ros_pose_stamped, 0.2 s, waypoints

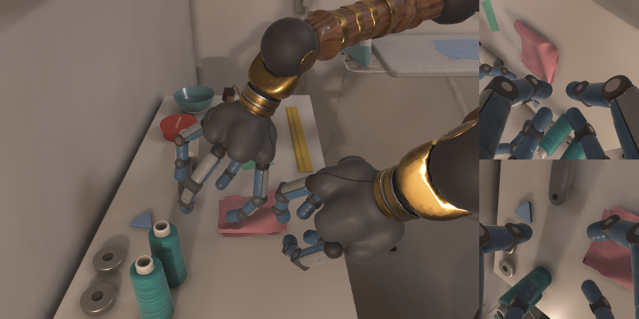R 989 21 80, 48 11 -87, -80 46 -38, 96, tips 0 -57 179, 59 0 179, 0 58 179, -58 0 179. L 835 113 94, 48 -46 -74, -77 17 -61, 32, tips 0 26 179, 26 0 179, 0 -26 179, -26 0 179. Camera 888 519 504, 7 -81 -58, -100 -6 -3
right_pose: {position: {x: 0.9889, y: 0.0207, z: 0.0796}, orientation: {x: -0.511, y: 0.821, z: -0.084, w: 0.239}}
right_gripper: {position: 0.0962}
right_thumb: {thumb_x: 0.0000, thumb_y: -0.0575, thumb_z: 0.1790}
right_index: {index_x: 0.0587, index_y: -0.0001, index_z: 0.1788}
right_middle: {middle_x: 0.0002, middle_y: 0.0583, middle_z: 0.1792}
right_ring: {ring_x: -0.0577, ring_y: -0.0004, ring_z: 0.1788}
left_pose: {position: {x: 0.8346, y: 0.1130, z: 0.0941}, orientation: {x: -0.537, y: 0.763, z: -0.353, w: 0.069}}
left_gripper: {position: 0.0317}
left_thumb: {thumb_x: 0.0000, thumb_y: 0.0256, thumb_z: 0.1791}
left_index: {index_x: 0.0256, index_y: 0.0003, index_z: 0.1787}
left_middle: {middle_x: 0.0002, middle_y: -0.0257, middle_z: 0.1789}
left_ring: {ring_x: -0.0259, ring_y: -0.0001, ring_z: 0.1787}

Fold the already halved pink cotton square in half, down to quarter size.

right_pose: {position: {x: 0.9862, y: 0.0189, z: 0.0833}, orientation: {x: -0.510, y: 0.823, z: -0.083, w: 0.237}}
right_gripper: {position: 0.0964}
right_thumb: {thumb_x: 0.0000, thumb_y: -0.0585, thumb_z: 0.1790}
right_index: {index_x: 0.0588, index_y: 0.0005, index_z: 0.1787}
right_middle: {middle_x: 0.0003, middle_y: 0.0589, middle_z: 0.1790}
right_ring: {ring_x: -0.0580, ring_y: -0.0004, ring_z: 0.1788}
left_pose: {position: {x: 0.8334, y: 0.1148, z: 0.0961}, orientation: {x: -0.537, y: 0.763, z: -0.353, w: 0.069}}
left_thumb: {thumb_x: 0.0000, thumb_y: 0.0266, thumb_z: 0.1791}
left_index: {index_x: 0.0267, index_y: 0.0003, index_z: 0.1786}
left_middle: {middle_x: 0.0002, middle_y: -0.0267, middle_z: 0.1789}
left_ring: {ring_x: -0.0262, ring_y: -0.0002, ring_z: 0.1787}
